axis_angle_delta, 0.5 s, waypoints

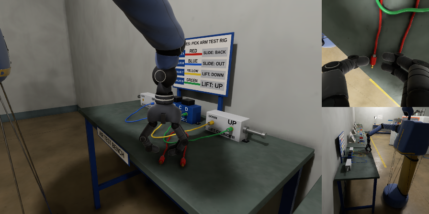R 552 -594 28, 0 0 -100, 73 -68 0, 29, tips 0 -27 158, 15 25 160, -15 25 160. Base. Camera 201 -1026 336, 60 76 -25, 79 -62 0

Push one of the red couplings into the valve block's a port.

position: -0.6 0.0 -2.1; gripper: 3.0; thumb: 0.0 -0.1 0.0; index: 0.0 0.0 0.0; middle: 0.0 0.1 0.0
base: 0.0 0.0 0.0
